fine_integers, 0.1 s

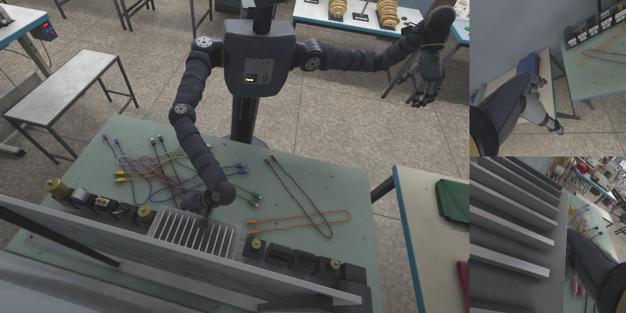R 664 -274 61, 15 -6 -99, -42 -91 0, 10, tips 17 29 106, 18 65 107, 7 43 74, -10 41 66, -22 39 59. L 354 497 375, 0 0 -100, -100 0 0, 96, tips 15 12 123, 21 -106 124, 4 -106 125, -13 -107 122, -28 -104 102. Base. Camera 954 -179 862, -57 8 -82, 6 100 5
66375,-27442,6113,30273,-6698,2516,1041,1737,2885,10639,1760,6537,10742,667,4314,7370,-1038,4050,6555,-2166,3885,5949,35445,49750,37549,22197,-22219,4,9600,1505,1199,12309,2112,-10565,12424,402,-10619,12530,-1256,-10691,12154,-2816,-10436,10223,0,0,0

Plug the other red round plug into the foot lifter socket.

65957,-27143,6096,30669,-5164,2683,1040,1763,2835,10629,1749,6554,10728,666,4316,7383,-1042,4045,6498,-2126,3876,5927,35419,49728,37570,22202,-22223,3,9600,1505,1198,12309,2112,-10565,12424,402,-10619,12530,-1257,-10691,12154,-2817,-10436,10223,2,0,-1
